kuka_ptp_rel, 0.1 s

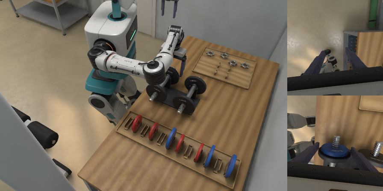R joints 100 21 -90 108 100 -91 13, 380 -36 104, 0 0 -100, 96 -28 0, 116. L joints 107 102 -81 119 -80 114 -82, 269 481 158, 0 0 -100, 98 -17 0, 75. Torso joints 329. Base. Camera 470 -989 988, -17 63 -76, 97 25 -1

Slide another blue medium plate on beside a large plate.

R: PTP_REL {A1 1.24, A2 -0.10, A3 1.28, A4 -0.66, A5 1.57, A6 -1.41, A7 -0.22}
